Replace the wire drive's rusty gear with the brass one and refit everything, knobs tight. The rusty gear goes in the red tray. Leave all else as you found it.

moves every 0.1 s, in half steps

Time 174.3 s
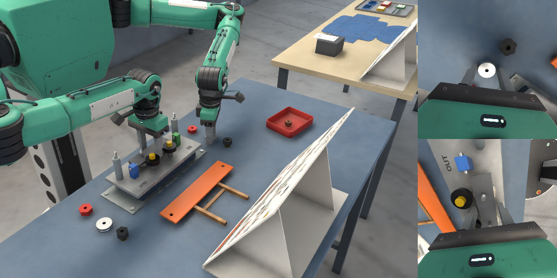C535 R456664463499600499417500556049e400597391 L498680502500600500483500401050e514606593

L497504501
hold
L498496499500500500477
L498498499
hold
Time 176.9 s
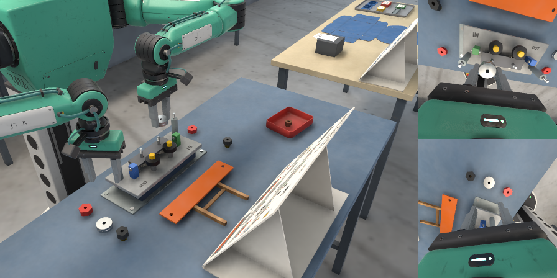C535 R436652414500600501400500501050e354591374 L462646472500600501444501417039e513589551

R476604446497462501500e465540499 L477542482
R488600473498472499500 L493530496
R495572490498484499500 L501516503
R498542499 L499508504
R499520502 L499500504500502500500
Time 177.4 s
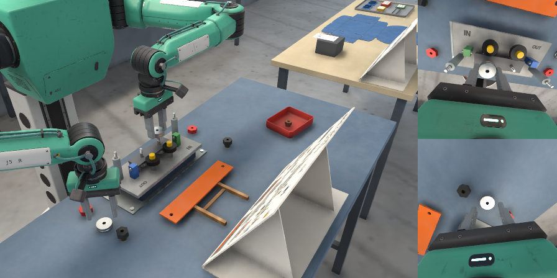C535 R433672408500600500401500483050e349599374 L460652470500600500444500417039e512594547

R499512502
L501498503500500500500
hold
hold
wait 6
R501498504 L500498506
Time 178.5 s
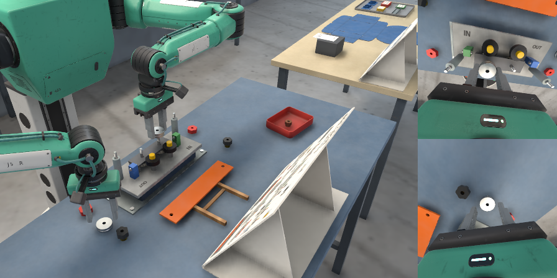C535 R433673408500600500401500483050e349600374 L460652470500600500443500418039e512594547

R503498505
hold
hold
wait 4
L499500502
L499502502
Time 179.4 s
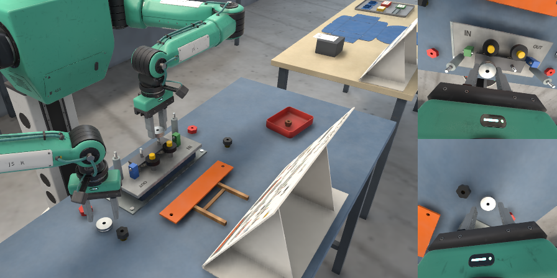C535 R434673408500600500401500483050e349600374 L460652470500600500443500418039e512594548

L499506502
L499508502
L499510502
L499510502
L499510504
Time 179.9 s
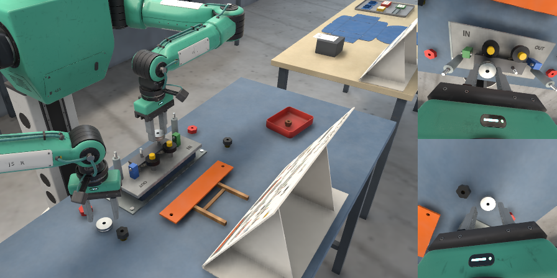C535 R434673408500600500401500483050e349600374 L460655470500600500443500418039e512596547

L499510504
L499510502
L499510502
L501510503
L501508504
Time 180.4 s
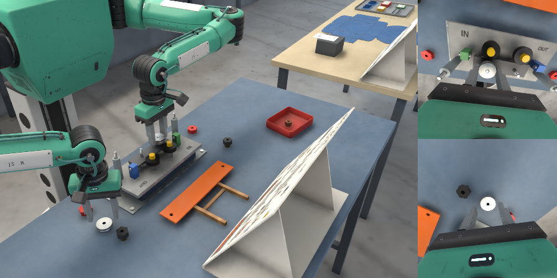C535 R434673408500600500401500483050e349600374 L460658470500600500443500418039e512598547

L499508504
L499510502
L499510502
L499510502
hold
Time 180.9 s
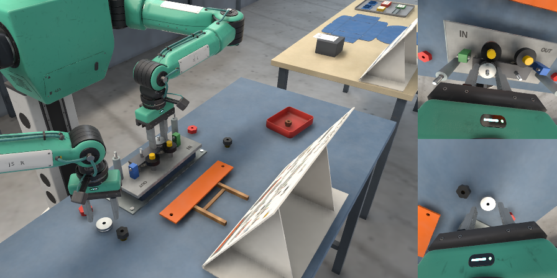C535 R434673408500600500401500483050e349600374 L460661470500600500443500418039e512600547

hold
hold
R497512501 L499502504500500500514
R496528501 L499502504500500500511
R495534503
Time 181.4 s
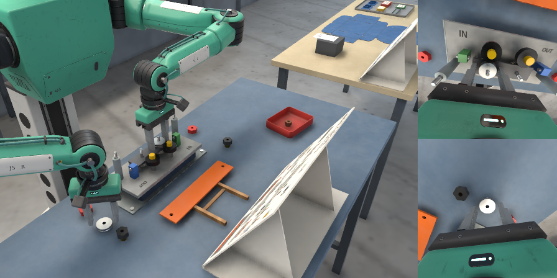C535 R433677408500600500401500483050e349601374 L460662470500600500443500418050e512600547

R499528504
R499514502
R499504502
hold
R499498504500500500477
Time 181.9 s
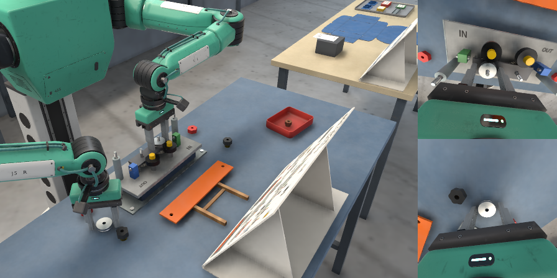C535 R433680408500600500401500483048e349603374 L460662470500600500443500418050e512600547

hold
R499498502
hold
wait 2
R501482503 L499482502
R501464503500498500500 L501462503
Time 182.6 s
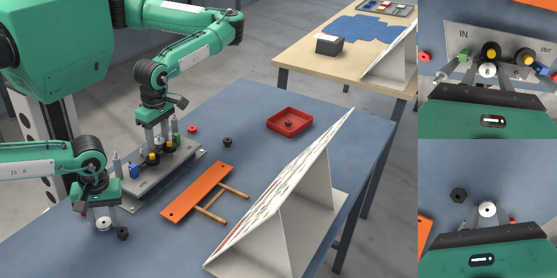C535 R433678408500600500401500483039e349603374 L460659470500600500443500418050e512599547

R500432506500490500500e501470498 L501432503
R502404513500482500500e503456497 L508412509500494500500
R508382526498470499500 L532416519500470500500e508452532
R513378542500458500500e528456503 L561440533500442500500e515462558
R526386568500454500500 L587466544498416499500
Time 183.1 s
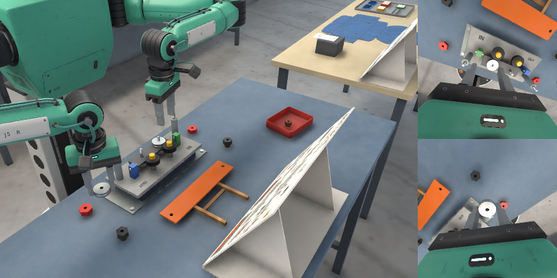C535 R435652414501600500409501459039e351591374 L469641474500600500469500405050e514588554

R533412591499454502500 L601490551500398500486
R542440609499454502500 L605498552499388502500
R544472622500454500500e613484523 L605504552499386502500e504504582
R544494626500454500500e618490533 L601516551500388500500e505504573
R542506621500458500500e616500539 L596528547501388498500e502510564
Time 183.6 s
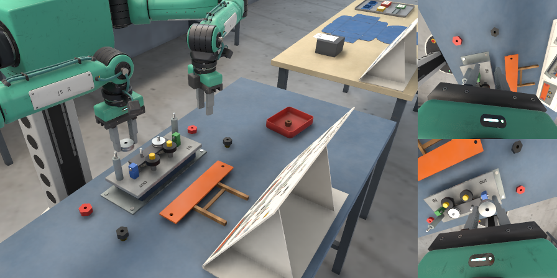C535 R446642444500600499434499425039e376586379 L497643487500600500565500424036e516589577

R534528595503470499500e590516534 L585552543500388500500e501528553
R523544565503480499500 L571574534500392500500e497536539
R509544530 L547592522500406500500e497542520
R501528509 L527592513501426498500
R497516501 L511570506501456498500
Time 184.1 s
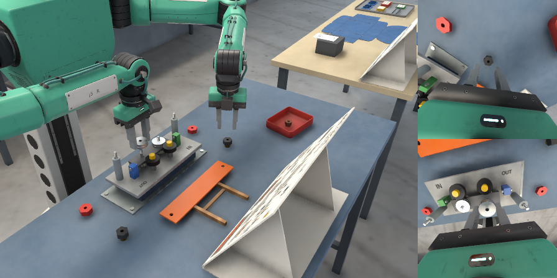C535 R451651455500600500443500418039e390590385 L511665494499600501600501497036e516598586

R497506501 L501540503
R497502501 L499520502
L499510502
L498504499
hold
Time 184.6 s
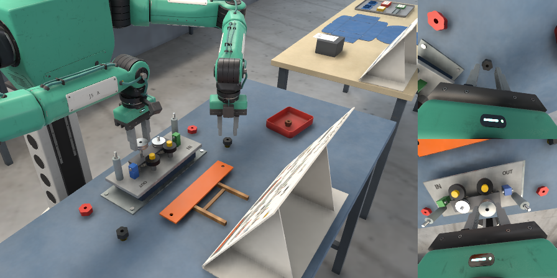C535 R451652455500600500443500418039e391591385 L511669494500600500600500499036e515601586

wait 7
R496498499 L496498499
hold
R496498499
hold
hold
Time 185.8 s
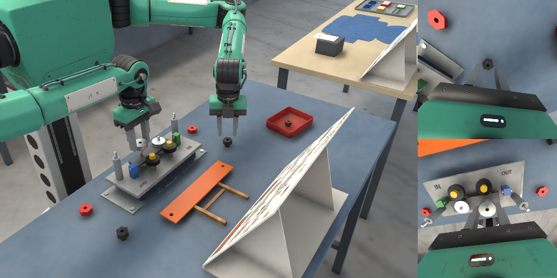C535 R450652455500600500443500418039e390591385 L511669494500600500600500499036e515601586

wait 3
R497500501
R497502503
R497506503
R497508501
R497510501
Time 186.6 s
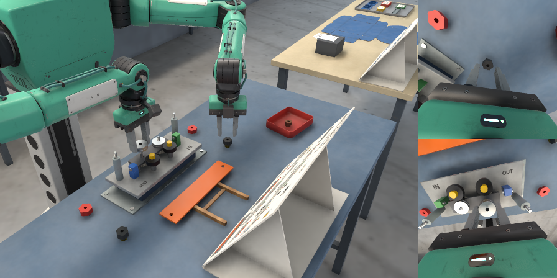C535 R450654455500600500443500418039e390592385 L511669494500600500600500499036e515601586

R497510501
R497510501
R498510499
R498510499
R497508501
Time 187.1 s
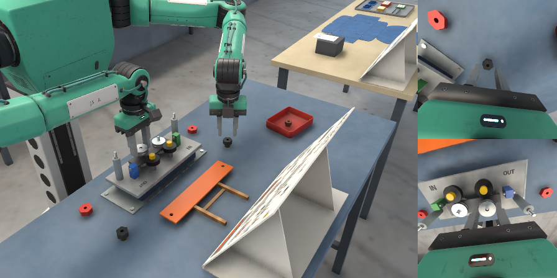C535 R450657455500600500443500418039e390594385 L511669494500600500600500499036e515601586

R497508501
R497510501
R498514499
R498518499 L498498499
R498498499
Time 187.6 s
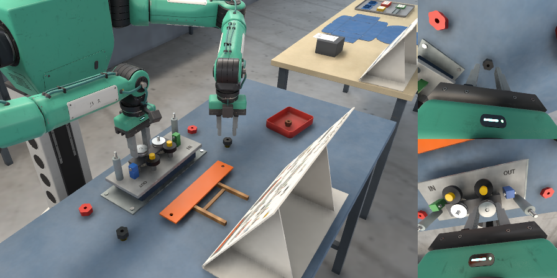C535 R450658455500600500443500418037e391595385 L511669494500600500600500499036e515601586

hold
hold
hold
hold
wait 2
R497500501
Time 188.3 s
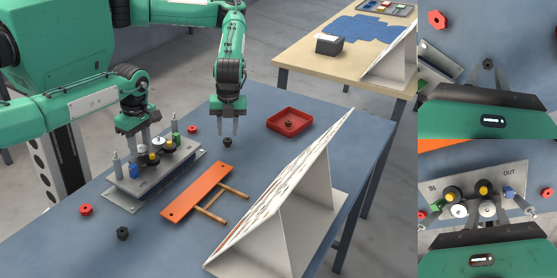C535 R450657455500600500443500418038e390595385 L511669493500600500600500499036e515601586

R497502501
R497506501
R497508501
R497510501
R497510501
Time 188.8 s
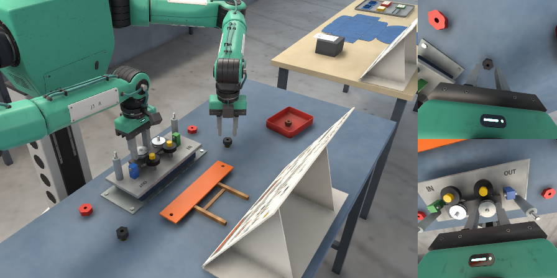C535 R450660455500600500443500418038e391596385 L511669493500600500600500499036e515601586

R497510501
R497506501
hold
hold
R497498501500500500515 L499516502
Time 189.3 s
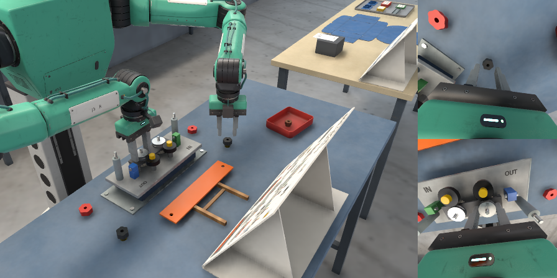C535 R450661455500600500443500418038e391597385 L511669493500600500600500499036e515601586

R497498501500500500512 L501532503
L501538503
L500530500
L498518499
hold
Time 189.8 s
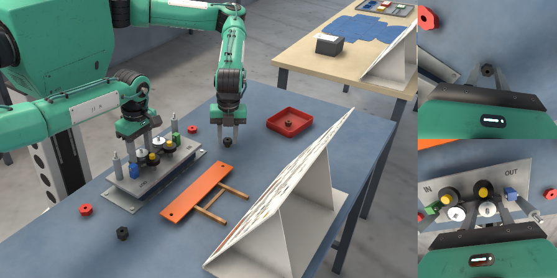C535 R450661455500600500443500418050e391597385 L511677494499600500600501499036e515605586

hold
L497498501500500500480
hold
hold
hold
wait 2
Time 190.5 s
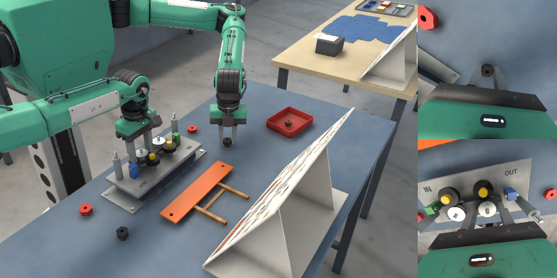C535 R450661455500600500443500418050e391597385 L511677494499600500600501499028e515605586

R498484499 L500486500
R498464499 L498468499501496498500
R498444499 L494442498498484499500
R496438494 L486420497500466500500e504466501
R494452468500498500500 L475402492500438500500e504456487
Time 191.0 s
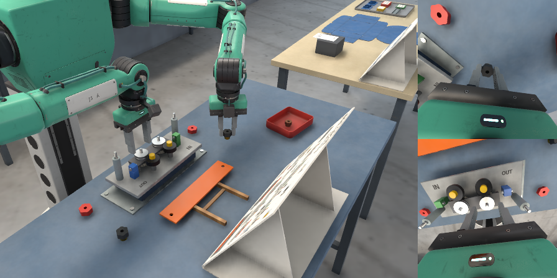C535 R450652455500600500443500418050e390592384 L511667493500600500599500512028e516600586

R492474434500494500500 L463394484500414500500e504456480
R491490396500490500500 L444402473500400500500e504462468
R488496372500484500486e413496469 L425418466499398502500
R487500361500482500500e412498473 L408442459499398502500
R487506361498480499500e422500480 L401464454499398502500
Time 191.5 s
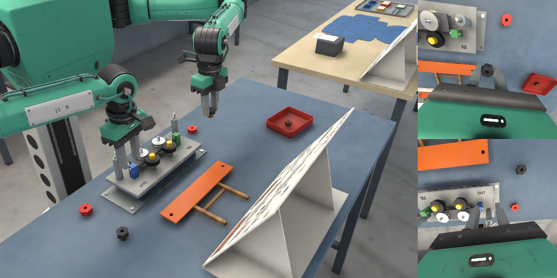C535 R449648428500600501453501412036e371590377 L495644486500600500556500583029e516590577

R487526367497480501500 L396484453500398500500
R491544377499480502500 L394494452500398500500
R493570407500484500500 L393498454497400501500
R494586441498488499500 L398504458497406501500
R496572473498492499500 L418518466497432501500
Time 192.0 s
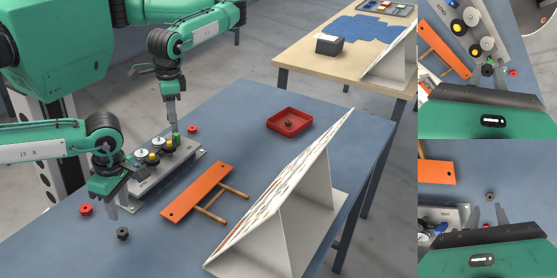C535 R447662400500600501467500406036e358596375 L468642473500600501469500595028e514589554

R500542494 L442532477499460502500
R501520503 L470530490500482500500
R500510506 L490522499
L499512502
L499508502
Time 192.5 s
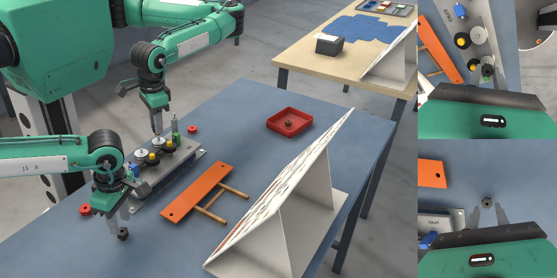C535 R447669399500600500468500405036e358599375 L460649470500600501452499588028e512593547

R499498502
hold
hold
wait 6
R501498504 L501500504
hold
